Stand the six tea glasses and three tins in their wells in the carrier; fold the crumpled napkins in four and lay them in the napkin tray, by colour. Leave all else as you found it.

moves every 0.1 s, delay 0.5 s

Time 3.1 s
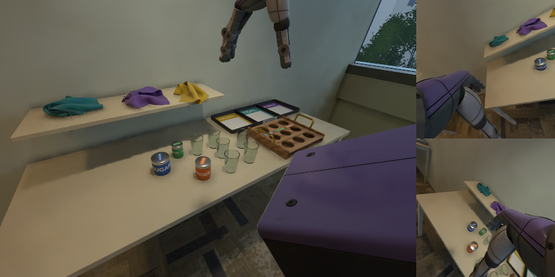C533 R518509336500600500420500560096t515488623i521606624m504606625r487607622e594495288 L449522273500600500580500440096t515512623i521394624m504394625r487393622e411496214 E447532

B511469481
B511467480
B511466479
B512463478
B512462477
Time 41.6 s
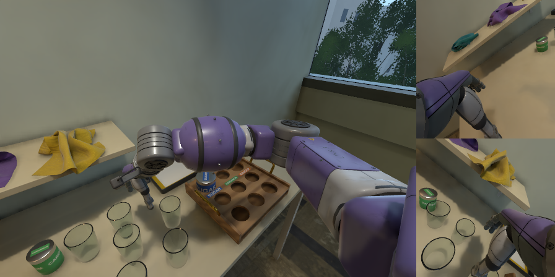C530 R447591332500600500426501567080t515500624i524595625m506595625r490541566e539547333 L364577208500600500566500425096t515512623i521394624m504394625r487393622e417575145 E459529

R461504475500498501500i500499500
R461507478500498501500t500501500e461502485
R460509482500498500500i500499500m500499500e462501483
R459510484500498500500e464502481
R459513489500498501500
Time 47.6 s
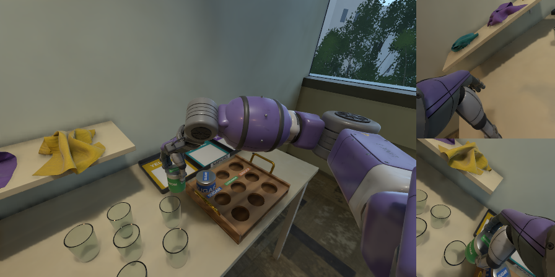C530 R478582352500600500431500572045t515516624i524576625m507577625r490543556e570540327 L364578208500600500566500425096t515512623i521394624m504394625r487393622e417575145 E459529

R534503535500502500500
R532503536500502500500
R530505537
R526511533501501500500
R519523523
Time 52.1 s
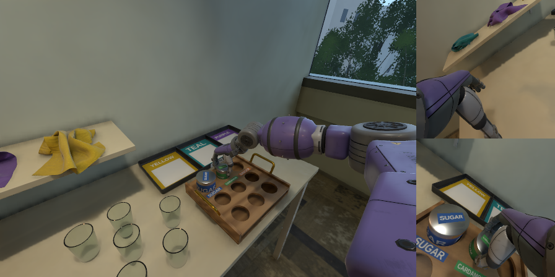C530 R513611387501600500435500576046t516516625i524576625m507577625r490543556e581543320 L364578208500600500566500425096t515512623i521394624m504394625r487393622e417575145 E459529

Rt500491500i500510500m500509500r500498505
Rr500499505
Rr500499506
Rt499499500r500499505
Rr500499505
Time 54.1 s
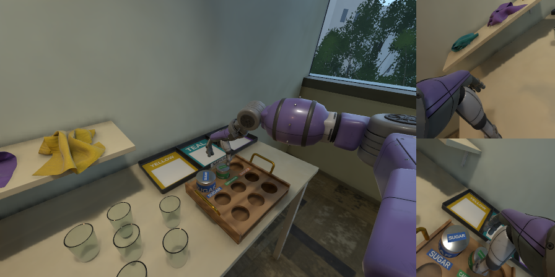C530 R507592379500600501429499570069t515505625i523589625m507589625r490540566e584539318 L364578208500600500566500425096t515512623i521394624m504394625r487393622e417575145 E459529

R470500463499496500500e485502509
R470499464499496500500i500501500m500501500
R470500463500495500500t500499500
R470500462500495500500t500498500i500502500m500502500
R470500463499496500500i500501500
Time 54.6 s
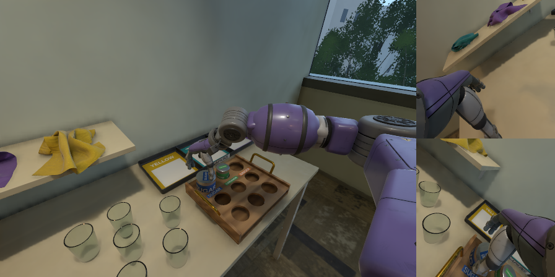C530 R490592359500600501424500565073t515503625i523591625m507591625r490540566e581540320 L364578208500600500566500425096t515512623i521394624m504394625r487393622e417575145 E459529

R470500464499496500500i500501500
R470500464500496500500i500501500e467507511
R470499463500496500500t500499500i500502500m500501500
R471499464500496500500i500501500
R471498463500496500500t500499500i500501500m500502500
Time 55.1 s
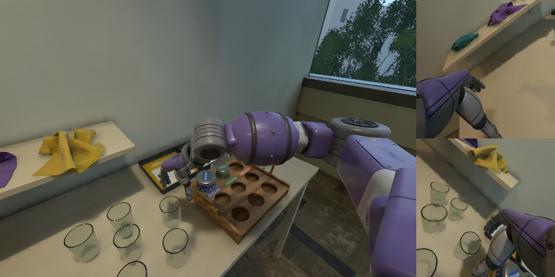C530 R474591339500600500419500558077t515501625i524593625m507593625r490540566e571543326 L364578208500600500566500425096t515512623i521394624m504394625r487393622e417575145 E459529

R471500463500496500500
R470500462500496500500t500499500i500501500e455507501
R472502463500496500500i500501500e457504499
R473502462500496500500t501499500i500502500m500501500
R474504461500496500500
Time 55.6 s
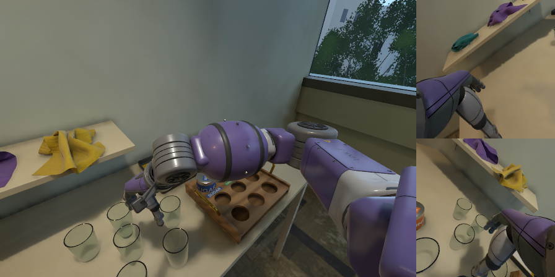C530 R458591320500600500415500552080t515499625i524594625m507594625r490540566e552548331 L364577208500600500566500425096t515512623i521394624m504394625r487393622e417574145 E459529

R474505461500496500500t500498500m500502500
R475507461500496500500
R477509463500496501500t500499500e463507485
R483520472500497501500e476511487
R490531484e490517490
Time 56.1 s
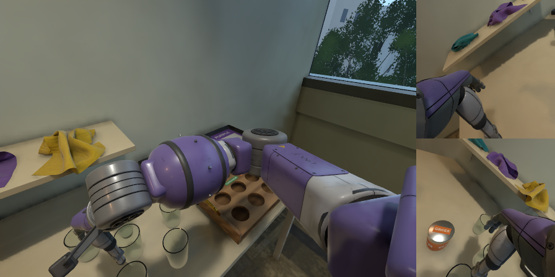C530 R442591299500600500411500546083t515498625i524596625m507595625r490540566e528552331 L364577208500600500566500425096t515512623i521394624m504394625r487393622e417575145 E459529

R496534493e499518493
R499529498
R500521500
R500515501
R500507500
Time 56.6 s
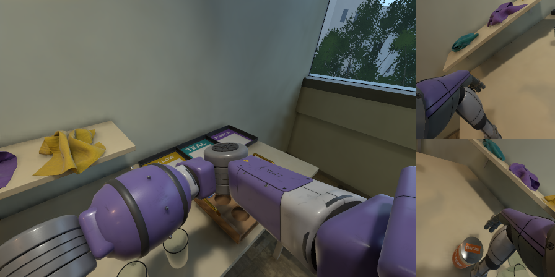C530 R430601280500600501408500540086t515496625i524597625m507597625r490540566e507559323 L364578208500600500566500425096t515512623i521394624m504394625r487393622e417575145 E459529

hold
R500500500
hold
Rt500502500i500497500m499498500
Rt500507500i500491500m499492500
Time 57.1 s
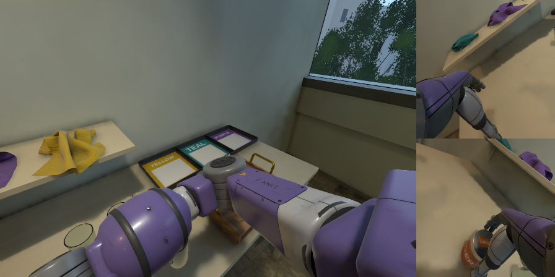C530 R430612280500600500408500540086t515496625i524597625m507597625r490540566e509565321 L364578208500600500566500425096t515512623i521394624m504394625r487393622e417575145 E459529

Rt500511500i500488500m500488500
Rt500510500i500488500m500488500
Rt500510500i500490500m500488500
Rt500509500i500495500m500495500
Rt500499500i500499500m500500499
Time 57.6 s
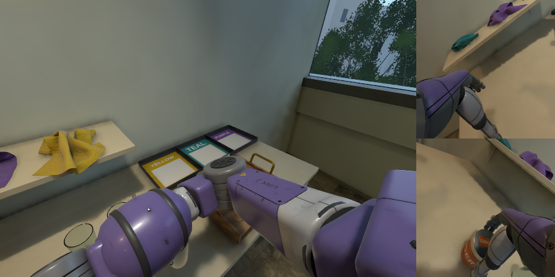C530 R430612280500600500408500540079t515499625i524593625m506594625r490540566e509565321 L364578208500600500566500425096t515512623i521394624m504394625r487393622e417575145 E459529

Rt500504500i500497500m500498499r500500499
Rt501510500i499494500m500495499r500500497
Rt501514499i499493499m500493499
Rm500494499r500500497
Rt501515498i500492499m500493499r500500497
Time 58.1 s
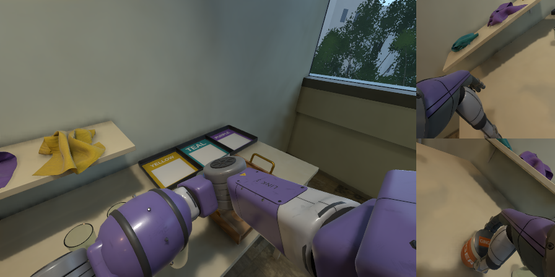C530 R430612280500600500408500540057t515509625i524581625m506581626r490540566e509565321 L364578208500600500566500425096t515512623i521394624m504394625r487393622e417575145 E459529

hold
Rt500514499r500500497
hold
R500498500r500501497
R500489500
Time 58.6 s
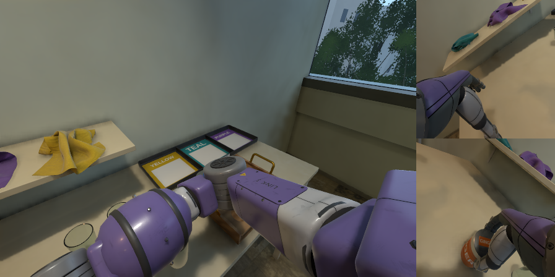C530 R430612280500600500408500540055t515510625i523581625m506580625r490540562e509565321 L364578208500600500566500425096t515512623i521394624m504394625r487393622e417575145 E459529

R500478500500501500500
R500466499500502500500t501514499r500501499
R501457500500503500500e490477504
R503454503500504500500e492474506
R506457508500504499500r500501499e498476507
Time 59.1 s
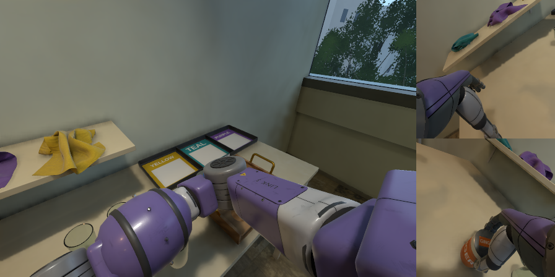C530 R430610280500600500408500540055t515510624i524580625m506580625r490541558e508564321 L364578208500600500566500425096t515512623i521394624m504394625r487393622e417575145 E459529

R513468519500503499500e513482511
R520479530500503500500e528487515
R524487536500504500500e538492516
R525491538500504500500e541494513
R526493538500503500500e544494511
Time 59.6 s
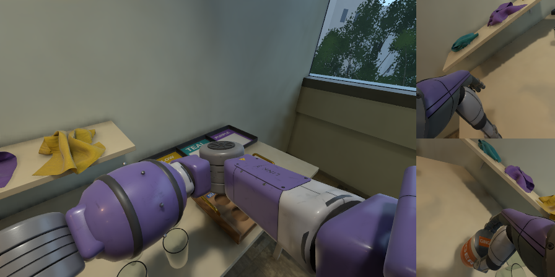C530 R431588281500600500411500545055t515510624i524580625m506580625r490542556e505553324 L364578208500600500566500425096t515512623i521394624m504394625r487393622e417575145 E459529

R527494537500503499500e543494508
R528495537500504499500e545493506
R529497537500503500500
R531498536500503500500
R531499535500504500500
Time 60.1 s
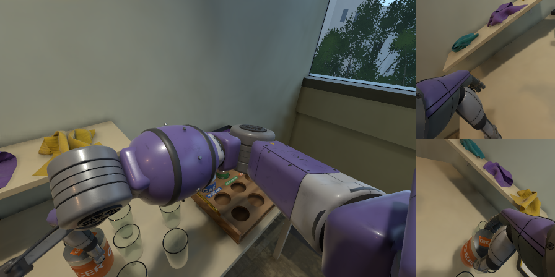C530 R442581298500600500414499551055t515510624i524580625m506580625r490543556e520549330 L364578208500600500566500425096t515512623i521394624m504394625r487393622e417575145 E459529

R531499534500504500500
R531500535500503499500
R531500535500503499500
R531500535500503500500t502514499i498492499
R531499534500503500500
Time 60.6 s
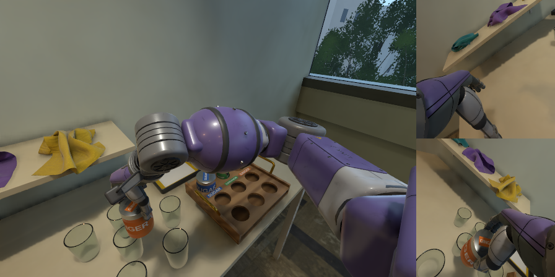C530 R460579320500600500417500556055t515510624i524580625m506580625r490543556e550545332 L364577208500600500566500425096t515512623i521394624m504394625r487393622e417575145 E459529

R532499535500504500500
R531500534500504500500
R530500534500503500500
R531500535500503500500
R531500535501504500500
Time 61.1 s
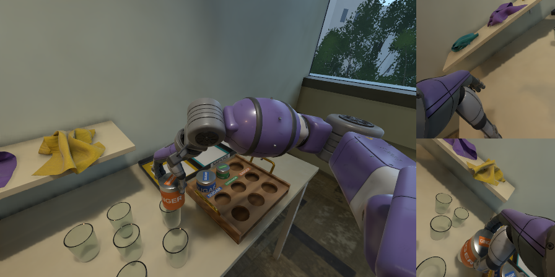C530 R476579337500600500420500561055t516510624i524580625m506580625r490543556e568543327 L364577208500600500566500425096t515512623i521394624m504394625r487393622e417575145 E459529

R531499535501504500500
R530499534500503500500
R531500535500503500500t500515499
R530500535500504500500
R529500535500504500500
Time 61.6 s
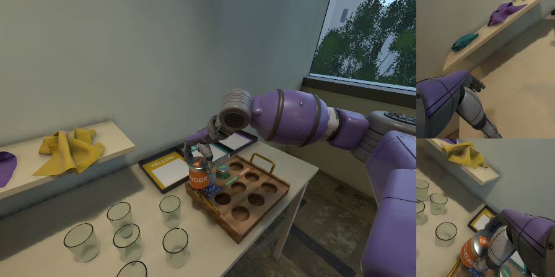C530 R493579356500600500425500566055t516510625i523580625m506580625r490543556e582538320 L364577208500600500566500425096t515512623i521394624m504394625r487393622e417575145 E459529

R529501535501503500500
R528503536501503500500
R526503537500504500500
R525505537500504500500e491501508
R524509535501503499500
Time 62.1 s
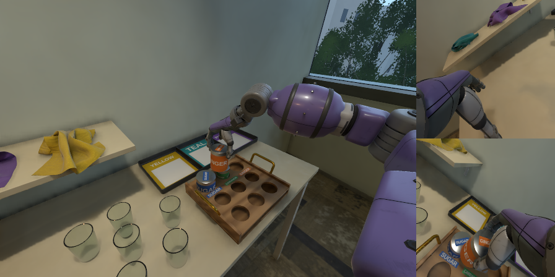C530 R509579375500600500429500571055t516510625i523580625m506580625r490543556e588536316 L364577208500600500566500425096t515512623i521394624m504394625r487393622e417575145 E459529

R518519526501502499500t499515499i500492500
R510531515
R504532507501501500500
R502528502
R501520499
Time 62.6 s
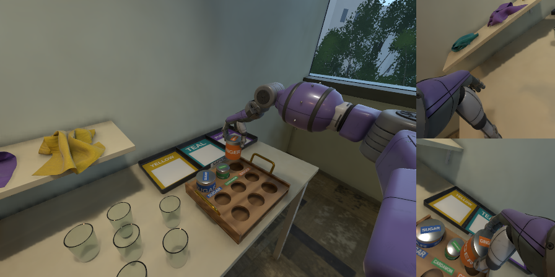C530 R526582397500600500434500575055t516510625i523580625m506580625r490543556e584537319 L364577208500600500566500425096t515512623i521394624m504394625r487393622e417575145 E459529

R500514499
R499508500
hold
Rt502515499i499492499
hold
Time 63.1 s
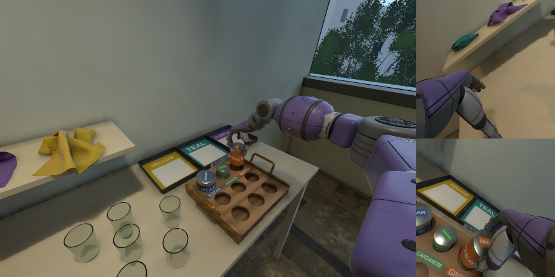C530 R529597401500600500435500576055t514510624i524580626m506580625r490543556e582541320 L364578208500600500566500425096t515512623i521394624m504394625r487393622e417575145 E459529

hold
R500502500
R500504500
R500505500
R500505500
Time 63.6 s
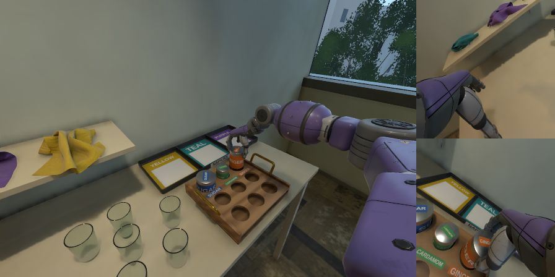C530 R528599401500600501435500576055t515510624i524580626m506580625r490543556e581542320 L364578208500600500566500425096t515512623i521394624m504394625r487393622e417575145 E459529

R500505500
R500505500
R500505500
R500505500499500500500
R500499500500500500500
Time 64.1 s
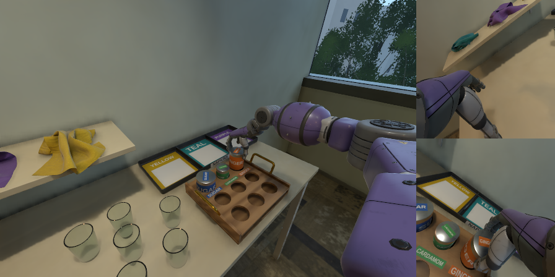C530 R528601401500600501435500576055t515510624i524580626m506580625r490543556e581542320 L364578208500600500566500425096t515512623i521394624m504394625r487393622e417575145 E459529

hold
R500499499500500500500
hold
hold
hold
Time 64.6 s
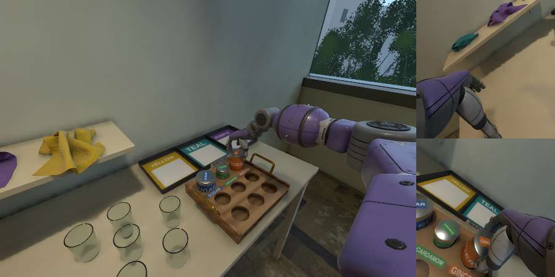C530 R528603402500600501435500576055t514510624i524580626m506580625r490543556e581543320 L364578208500600500566500425096t515512623i521394624m504394625r487393622e417575145 E459529

hold
R501500500
R502500500
R501502500499500500500
R500504500
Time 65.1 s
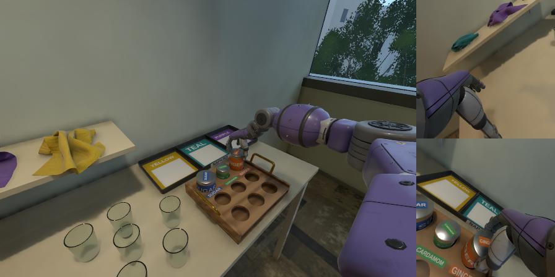C530 R529602401500600501435500576055t515510624i524580626m506580625r490543556e581543320 L364578208500600500566500425096t515512623i521394624m504394625r487393622e417575145 E459529

R500505500
R500504500
R500505500
R500505500
R500505500
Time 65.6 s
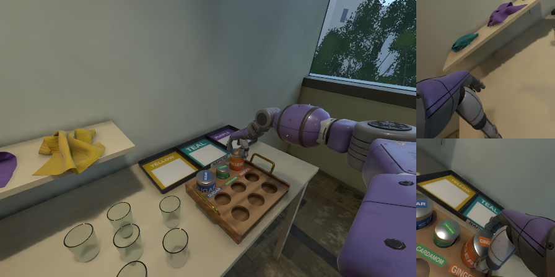C530 R529603401500600500435500576055t515510624i524580626m506580625r490543556e581543320 L364578208500600500566500425096t515512623i521394624m504394625r487393622e417575145 E459529

R500504500
R500504500
R500505500
R500505499
R500505499t503515499
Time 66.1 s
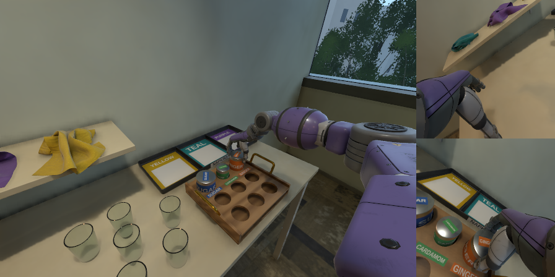C530 R529606401500600500435500576055t515510624i524580626m506580625r490543556e580544321 L364578208500600500566500425096t515512623i521394624m504394625r487393622e417575145 E459529

R500505500
R500505500
R500499500
hold
Rt500515499
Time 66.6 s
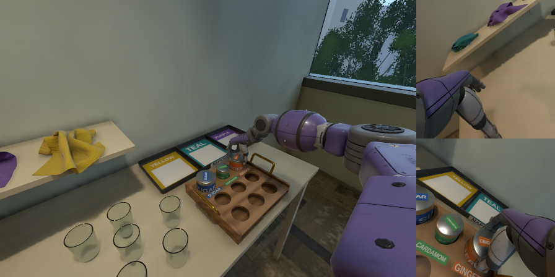C530 R529609401500600500435500576055t515510624i524580626m506580625r490543556e580544321 L364578208500600500566500425096t515512623i521394624m504394625r487393622e417575145 E459529

hold
hold
hold
Rt500510499i499495499m500496499
Rt500502500i500499500m500499500
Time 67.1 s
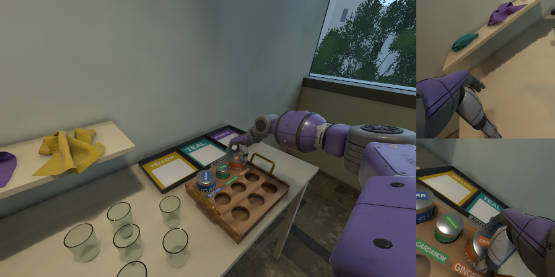C530 R529609402500600500435500576055t517509625i524580626m506579625r490543556e580545321 L364578208500600500566500425096t515512623i521394624m504394625r487393622e417575145 E459529

Rt500499500i500501500m500501500
Rt500499500i500501500m500501500
Rt500498500i500502500m500502500
Rt500498500i500503500m500503500
Rt500494500i500508500m500508500r500499502
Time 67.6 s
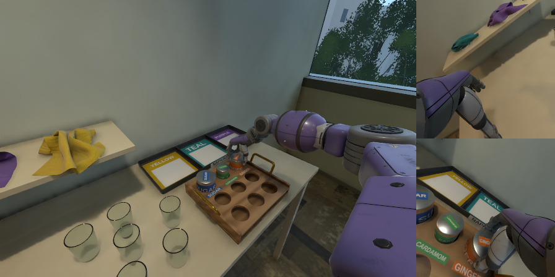C530 R529609402500600500435500576056t516509624i524580625m506580625r490543556e580545321 L364578208500600500566500425096t515512623i521394624m504394625r487393622e417575145 E459529

Rt500493500i500509500m500509500r500498506
R500501500t500497500m500507500r500497507
Rt499500500r500498506
Rr500500504
hold
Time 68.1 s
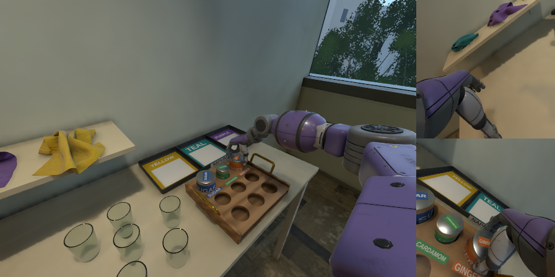C530 R529609402500600500435500576065t516505625i524585626m506585625r490543556e580545321 L364578208500600500566500425096t515512623i521394624m504394625r487393622e417575145 E459529

Rr500500502
hold
hold
R500489499500498500500
R499477499500495500500
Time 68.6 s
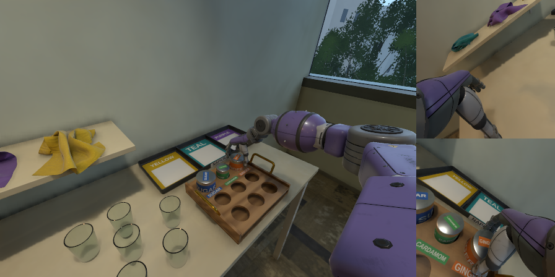C530 R529609402500600500435500576075t515502625i524592625m506591625r490540565e580545321 L364578208500600500566500425096t515512623i521394624m504394625r487393622e417575145 E459529

R498466498500493500500
R495462495500492500500t500499500i500501500m500501500
R486469485500491500500
R475480474500490500500t500499500i500501500m500502500
R469491468500490500500t500499500m500501500
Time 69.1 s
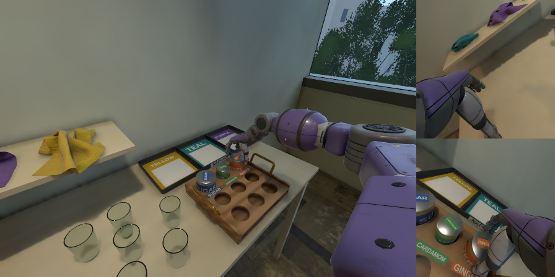C530 R529604401500600500432500574075t515502625i524592625m506591625r490540566e580544321 L364578208500600500566500425096t515512623i521394624m504394625r487393622e417575145 E459529

R467498467500491500500t500499500i500501500m500501500
R467501467499492500500m500501500
R467501467499492500500t500499500i500502500
R467500466499492500500i500501500m500501500
R467500467500491501500t500498500i500501500m500502500
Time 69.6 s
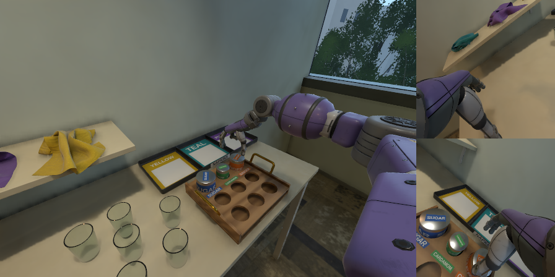C530 R521591393500600501422500562077t515501625i524593626m506593625r490540566e583540319 L364578208500600500566500425096t515512623i521394624m504394625r487393622e417575145 E459529

R466500466500491501500
R467500467499492500500i500501500e491501506
R466500466499491500500i500501500
R466499467500491500500t500499500i500502500m500501500
R467501466500491500500
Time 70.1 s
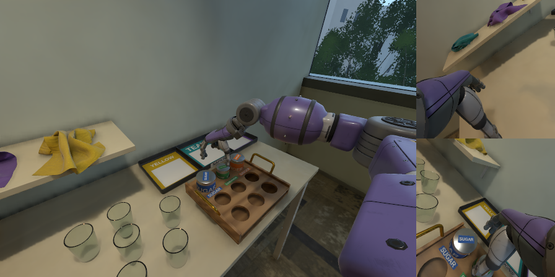C530 R503591375501600500413500549080t515499624i524594626m506594625r490540566e583540319 L364578208500600500566500425096t515512623i521394624m504394625r487393622e417575145 E459529

R467501467500492500500t500499500m500502500
R468503467499491500500m500501500
R469506469499491500500
R477519477500494500500
R488531488
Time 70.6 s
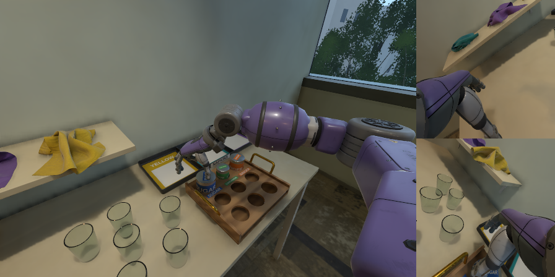C530 R483591355500600501405500532084t515497624i524597626m506596625r490540566e576543323 L364578208500600500566500425096t515512623i521394624m504394625r487393622e417575145 E459529

R495533495500499501500e496508500
R499528498e499506499
R500521500
R500515500
R500508500
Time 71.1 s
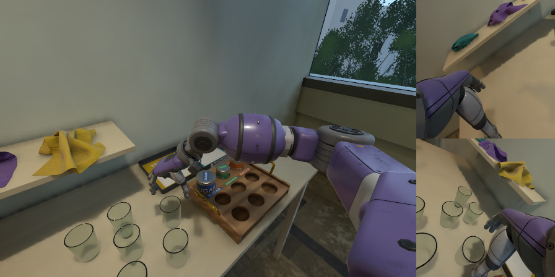C530 R469599341501600500402501521085t515497624i524597626m506597625r490540566e566550327 L364578208500600500566500425096t515512623i521394624m504394625r487393622e417575145 E459529

hold
hold
R500499500
hold
hold
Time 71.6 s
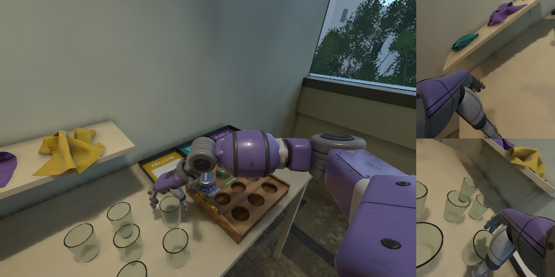C530 R469609341500600500402500521085t515497624i524597626m506597625r490540566e566552326 L364578208500600500566500425096t515512623i521394624m504394625r487393622e417575145 E459529

Rt500505500i500495500m500494500
Rt500511500i500489500m500489500
Rt500511500i500489500m500488500
Rt500511500i500489500m500488500
Rt501500500i499500500m500499500
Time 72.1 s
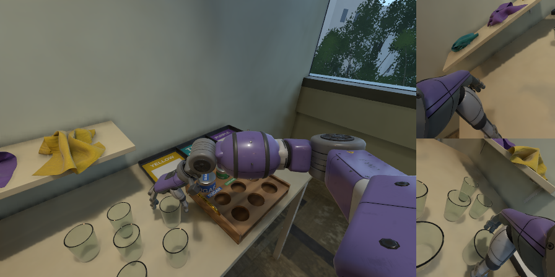C530 R469609341500600500402500521085t515497624i524597626m506597625r490540566e566552326 L364578208500600500566500425096t515512623i521394624m504394625r487393622e417575145 E459529

Rt500505500i500498500m500498500r500500499
Rt501509499i500497499m500497499r500500497
Rt500512499i500494499m500494499
Rr500500497
Rt500511499i499493500m500492499r500500497
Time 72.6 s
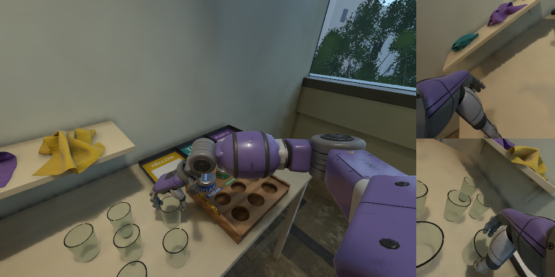C530 R469609341500600500402500521059t515509625i524583626m506583625r490540566e566552326 L364578208500600500566500425096t515512623i521394624m504394625r487393622e417575145 E459529

Rr500500497
Rr500500497
Rt501512499r500501497
hold
hold
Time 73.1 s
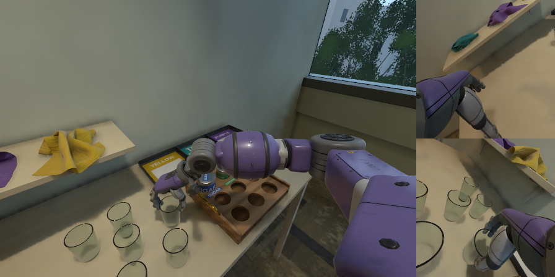C530 R469609341500600500402500521055t515512624i524582625m506582625r490540562e566553326 L364578208500600500566500425096t515512623i521394624m504394625r487393622e417575145 E459529

R500489500m500494499r500501498
R500477500500499500500
R501465500500498500500
R501457499500497500500r499501499
R502454499500497500500
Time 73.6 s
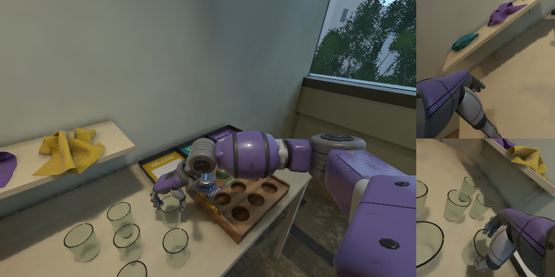C530 R469609341500600500402500521055t515511624i524581625m506581625r490541558e566553326 L364578208500600500566500425096t515512623i521394624m504394625r487393622e417575145 E459529

R506454501500497500500
R517464507499497499500
R530476514500496499500
R538488518500496500500
R541496520499497500500
